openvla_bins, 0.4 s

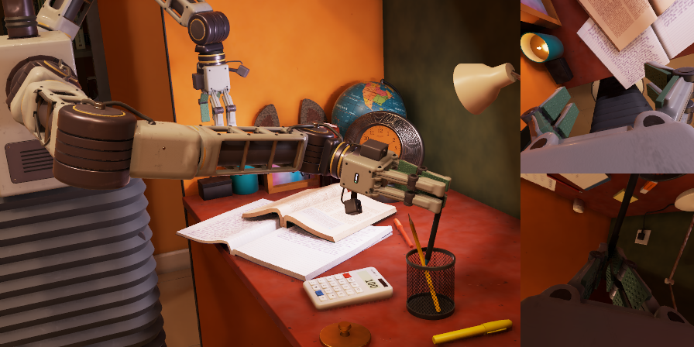R 275 30 1011, 82 32 -48, 57 -36 74, 10. L -101 -117 1550, 8 95 29, 34 25 -91, 112. Camera 1318, -8 -95 -29

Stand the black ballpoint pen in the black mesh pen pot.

125 172 152 128 128 128 0 128 128 128 128 128 128 255
